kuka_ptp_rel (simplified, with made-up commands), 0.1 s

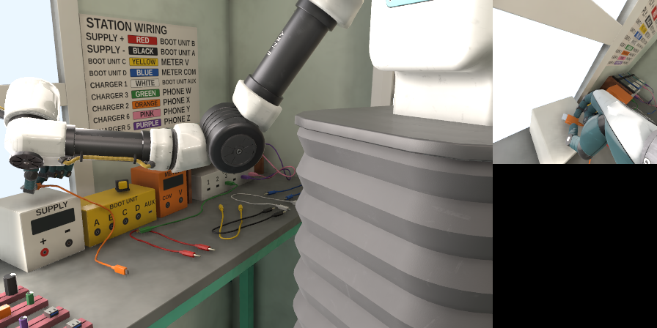R joints 22 20 76 -28 -95 107, 459 -521 137, 21 -22 -95, -38 -91 13, 4, tips 18 33 106, 18 60 108, 6 45 64, -10 42 57, -22 41 52. Torso joints 434. Base. Camera 430 327 361, -43 -88 -23, -90 44 0

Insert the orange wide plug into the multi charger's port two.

PTP_REL {A1 -0.18, A2 0.10, A3 0.27, A4 0.10, A5 -0.10, A6 -0.02}
GRIP(1.3)
